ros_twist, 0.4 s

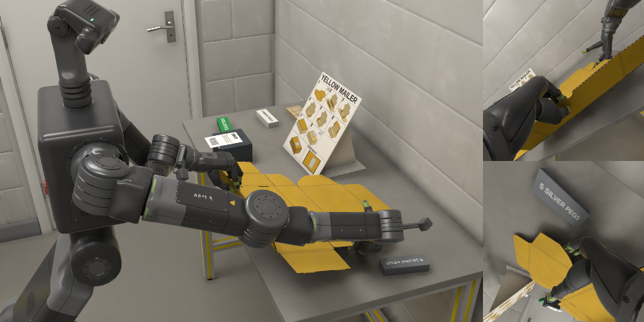R 659 -147 890, 19 97 -14, -2 -14 -99, 96, tips 15 -12 123, 21 106 124, 4 106 125, -13 107 121, -28 104 102. L 351 15 973, 40 -2 -92, -92 3 -40, 0, tips 16 -39 124, 21 -51 126, 4 -50 125, -12 -48 122, -28 -49 109. Base. Camera 20 -1186 1802, 24 82 -51, 95 -30 -3

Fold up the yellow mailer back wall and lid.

right_twist: {linear: {x: 0.000, y: 0.003, z: -0.001}, angular: {x: 0.00, y: 0.00, z: 0.00}}
right_gripper: {position: 0.096}
right_thumb: {thumb_x: 0.000, thumb_y: 0.000, thumb_z: 0.000}
right_index: {index_x: 0.000, index_y: 0.000, index_z: 0.000}
right_middle: {middle_x: 0.000, middle_y: 0.000, middle_z: 0.000}
right_ring: {ring_x: 0.000, ring_y: 0.000, ring_z: 0.000}
right_little: {little_x: 0.000, little_y: 0.000, little_z: 0.000}
left_twist: {linear: {x: -0.021, y: 0.002, z: -0.068}, angular: {x: 0.00, y: 0.10, z: -0.16}}
left_gripper: {position: 0.000}
left_thumb: {thumb_x: 0.000, thumb_y: 0.000, thumb_z: 0.000}
left_index: {index_x: 0.000, index_y: 0.000, index_z: 0.000}
left_middle: {middle_x: 0.000, middle_y: 0.000, middle_z: 0.000}
left_ring: {ring_x: 0.000, ring_y: 0.000, ring_z: 0.000}
left_little: {little_x: 0.000, little_y: 0.000, little_z: 0.000}
cmd_vel: {linear: {x: 0.000, y: 0.000}, angular: {z: 0.000}}
